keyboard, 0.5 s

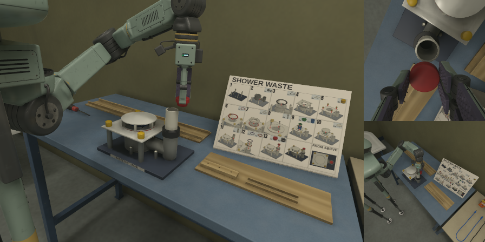R 15 167 620, 1 100 0, 2 -1 100, 39. Base. Camera 1252, 3 37 93, 100 -7 0

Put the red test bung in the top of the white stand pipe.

> a23 f5 w4 x9
